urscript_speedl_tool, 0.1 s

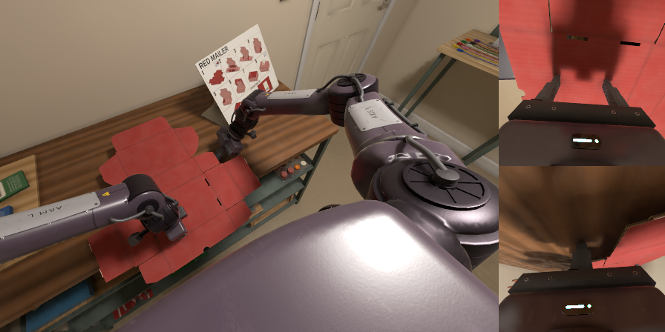R -128 639 475, -58 78 -23, 49 11 -86, 0. L -240 646 214, -16 96 23, -55 -28 79, 82. Base. Head -34 56. Camera 1520, 0 83 56, 100 0 0

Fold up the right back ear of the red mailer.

speedl(in_tool([-0.023, 0.003, 0.007, 0.00, 0.00, 0.00]), a=5) # right
rq_move(255) # right
speedl(in_tool([0.000, 0.002, 0.000, 0.13, -0.03, -0.01]), a=5) # left
rq_move(65) # left
set_base([0.000, 0.000, 0.00])
set_head([0.00, 0.00])
